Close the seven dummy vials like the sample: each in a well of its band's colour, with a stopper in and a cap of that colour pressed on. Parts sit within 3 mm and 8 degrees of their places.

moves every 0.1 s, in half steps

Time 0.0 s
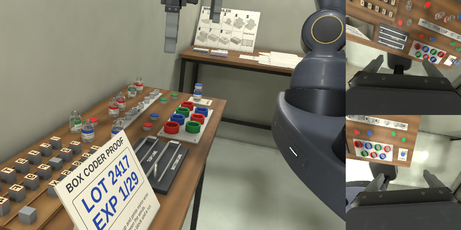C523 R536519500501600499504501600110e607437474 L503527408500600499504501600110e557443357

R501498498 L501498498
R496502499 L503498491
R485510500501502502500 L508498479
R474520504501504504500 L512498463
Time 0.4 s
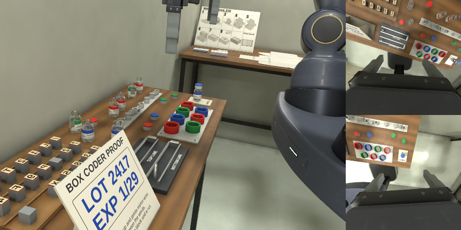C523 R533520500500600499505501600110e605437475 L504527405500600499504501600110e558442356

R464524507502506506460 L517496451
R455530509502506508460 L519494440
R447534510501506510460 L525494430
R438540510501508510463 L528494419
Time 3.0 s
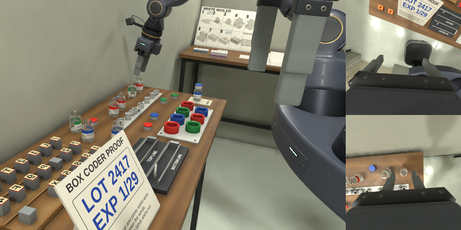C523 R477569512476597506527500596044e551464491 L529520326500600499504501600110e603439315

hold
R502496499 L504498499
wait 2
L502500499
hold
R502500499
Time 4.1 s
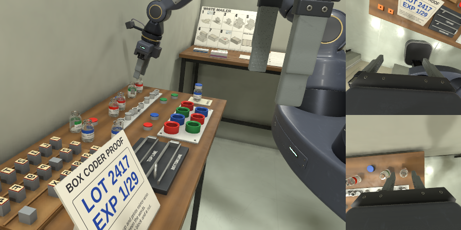C523 R477573512476597506527500596044e550466491 L529520326500600499504501600110e603439315

R501532502
R501526502
R502520499
R502512499
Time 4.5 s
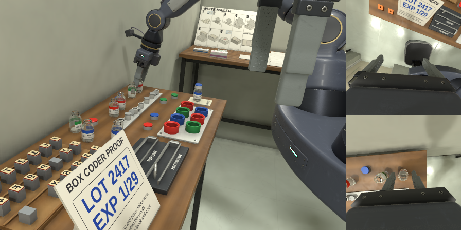C523 R477579512476597506527500596044e547469492 L529520326500600499504501600110e603439315

R504506499
hold
hold
R499498498500500500497
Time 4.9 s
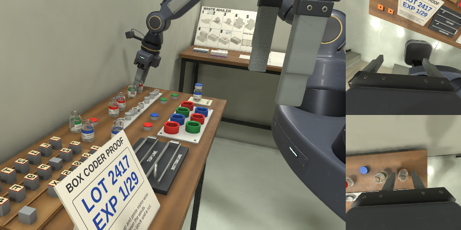C523 R477580512476597506527500596044e547470492 L529520326500600499504501600110e603439315

hold
R502498499
hold
R502498499500500500497
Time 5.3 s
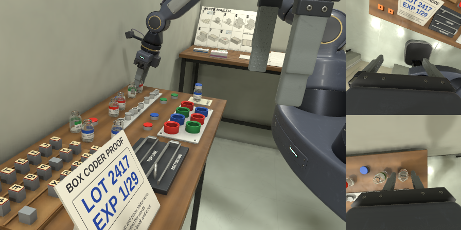C523 R477580512476597506527500596038e547470492 L529520326500600499504501600110e603439315

hold
R502498499500500500497
hold
R502498499500500500497
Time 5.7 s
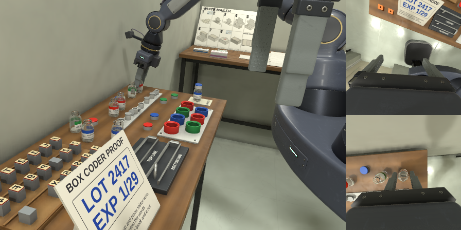C523 R477580512476597506527500596032e547470492 L529520326500600499504501600110e603439315

hold
R502498499500500500497
hold
R502498499500500500497
hold
R502500499500500500497
hold
R502500499500500500497
hold
R502500499500500500497
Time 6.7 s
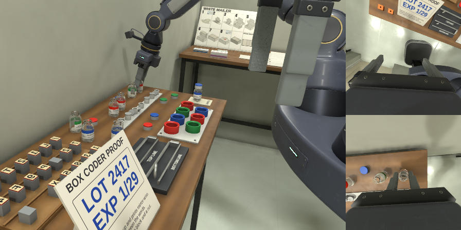C523 R477580512476597506527500596028e547470492 L529520326500600499504501600110e603439315

hold
hold
R502486499
R502472499
R499456498
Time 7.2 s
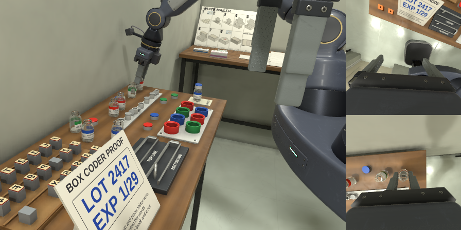C523 R477577512476597506527500596028e548468492 L529520326500600499504501600110e603439315

R503446495
R520448482
R538456468
R555474454
